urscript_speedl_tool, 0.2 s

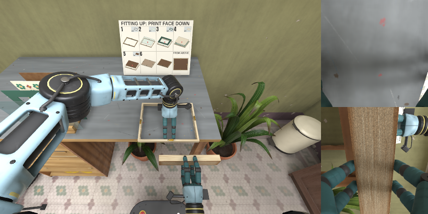R 111 561 166, 0 0 100, 0 -100 0, 47, tips 18 -32 131, 19 32 130, -19 32 130, -19 -32 131. L 37 559 358, 0 100 0, 0 0 -100, 112, tips 19 90 116, 19 -87 118, -19 -87 118, -19 90 116. Base. Head 0 51. Camera 1429, 0 78 62, 100 0 0

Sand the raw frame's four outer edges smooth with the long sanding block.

speedl(in_tool([0.001, 0.001, -0.010, 0.00, 0.00, 0.00]), a=5) # right
rq_move(181) # right
set_thumb([0.000, 0.000, 0.000]) # right
set_index([0.000, 0.000, 0.000]) # right
set_middle([0.000, 0.000, 0.000]) # right
set_ring([0.000, 0.000, 0.000]) # right
speedl(in_tool([0.000, 0.002, -0.007, 0.00, 0.00, 0.00]), a=5) # left
rq_move(0) # left
set_thumb([0.000, 0.000, 0.000]) # left
set_index([0.000, 0.000, 0.000]) # left
set_middle([0.000, 0.000, 0.000]) # left
set_ring([0.000, 0.000, 0.000]) # left
set_base([0.000, 0.000, 0.00])
set_head([0.00, 0.00])
